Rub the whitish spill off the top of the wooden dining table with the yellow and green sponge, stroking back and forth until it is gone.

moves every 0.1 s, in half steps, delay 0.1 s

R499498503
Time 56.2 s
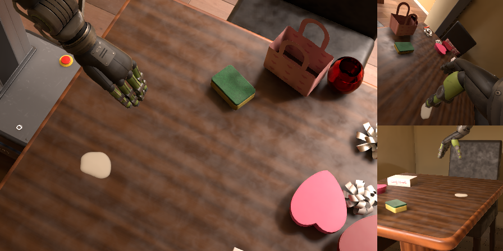C565 R474752393500600500589500455084t516498613i525600610m507602614r489602610l471598591e394662433

R499504503
R501518502e500518500
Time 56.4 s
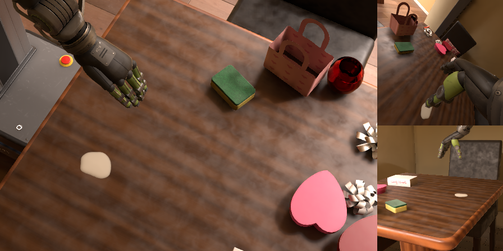C565 R474752393500600500589500455084t516498613i525600610m507602614r489602610l471598591e394662433

R501536502e500536500
R501550502e502548499
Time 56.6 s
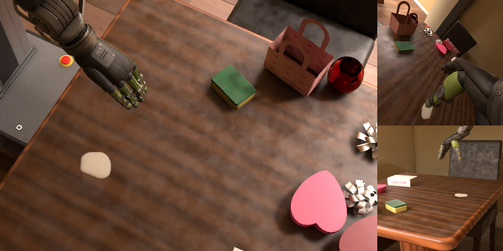C565 R474756393500600500589500455084t516498613i525600610m507602614r489602610l471598591e394666433

R499552503e503548498
R499548503e502546499
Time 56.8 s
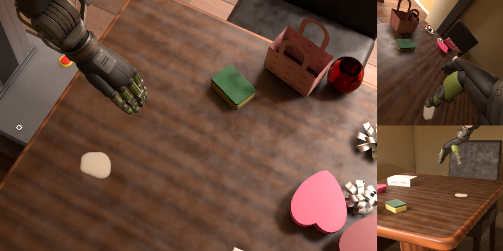C565 R474761393500600500589500455084t516498613i525600610m507602614r489602610l471598591e395671433

R499544503e500544500
R501538502e498542501
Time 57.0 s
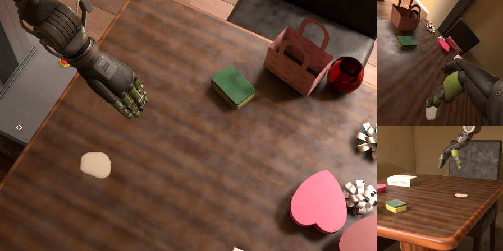C565 R474766393500600500589500455084t516498613i525600610m507602614r489602610l471598591e395675433

R499524503e494536506
hold
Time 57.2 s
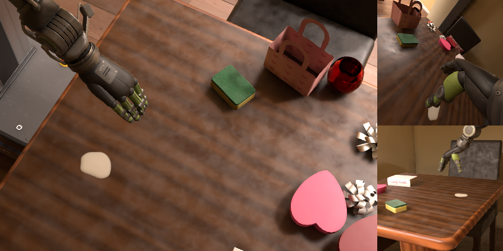C565 R474769393500600500589500455084t516498613i525600610m507602614r489602610l471598591e394679433

hold
hold
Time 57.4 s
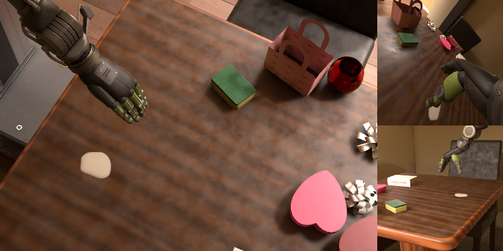C565 R474769393500600500589500455084t516498613i525600610m507602614r489602610l471598591e394680434

hold
hold
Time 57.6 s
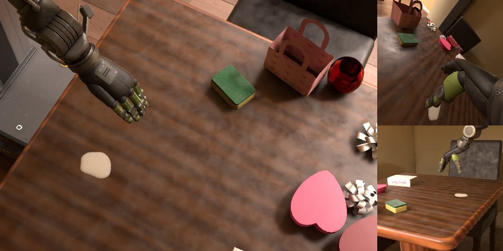C565 R474769393500600500589500455084t516498613i525600610m507602614r489602610l471598591e394680434

R502500503498498501500
R514502510497492502500
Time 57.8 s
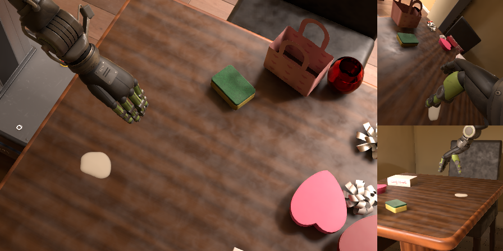C565 R474769393500600500589500455084t516498613i525600610m507602614r489602610l471598591e394680434

R534506521493480504500
R558514537489464509500
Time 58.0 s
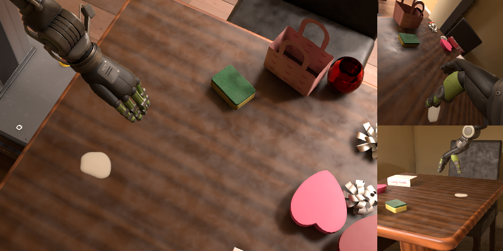C565 R477770395499600498592500460084t516498613i525600610m507602614r489602610l471598591e396681433

R578518553486450511500
R596522570483440511500e556536470
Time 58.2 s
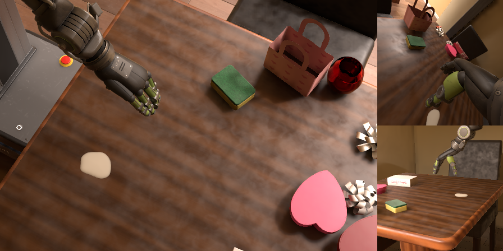C565 R484772400495600492597503476084t516498613i525600610m507602614r489602610l471598591e401683431

R606524583483434506500
R608524590482432502500
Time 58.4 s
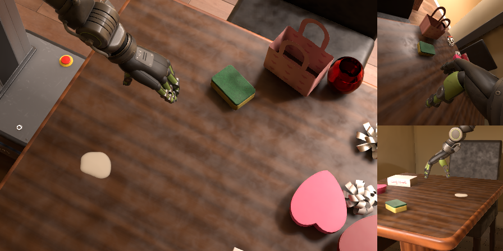C565 R495774408494599485600505499084t516498613i525600610m507602614r489602610l471598591e408688428

R608520593485432498500e565562469
R605514590486436492500e562570466
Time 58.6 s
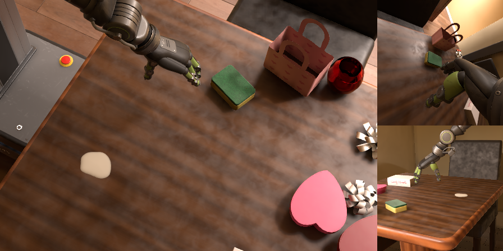C565 R506777417498598479597507523084t516498613i525600610m507602614r489602610l471598591e415694426

R597508572488446489500e554574469
R583506554490456487500e546574476
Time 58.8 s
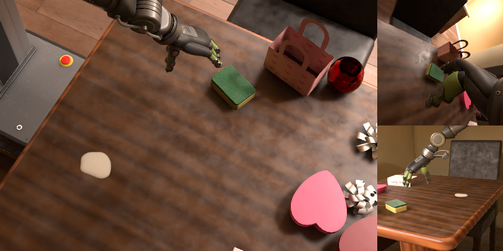C565 R516778425506597475591505541084t516498613i525600610m507602614r489602610l471598591e421701423

R568504533492468486500e537568479
R553504517494478487500e529560482
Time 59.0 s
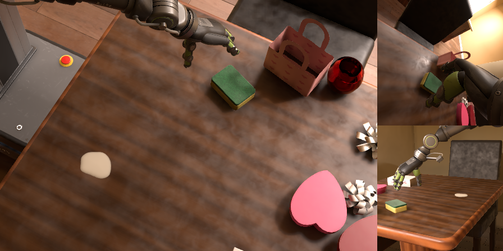C565 R524779428513595473585503552084t516498613i525600610m507602614r489602610l471598591e425708421

R540504503495484489500e520548487
R525504499497490492500e514534492
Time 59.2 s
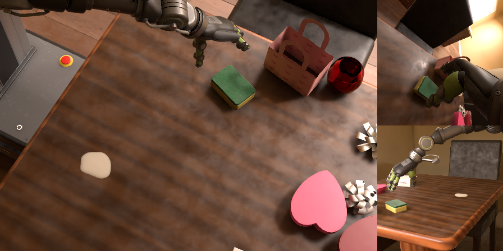C565 R528779429518595473582501557084t516498613i525600610m507602614r489602610l471598591e427713419

R513502499e507520496
hold
